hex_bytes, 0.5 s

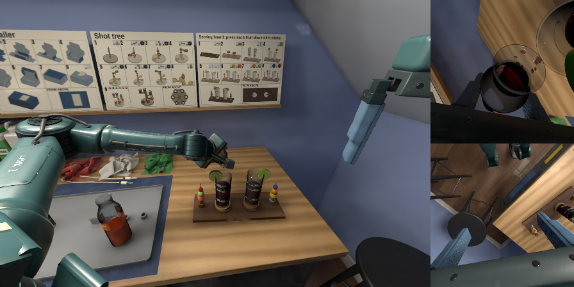R 225 104 143, 0 100 0, -90 0 44, 110. L 12 321 510, 31 57 76, -65 71 -27, 57. Base. Head 26 29. Camera 510, 0 48 88, 100 0 0

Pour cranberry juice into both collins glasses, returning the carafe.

800800800800800800000800800800800800800957800800800800800
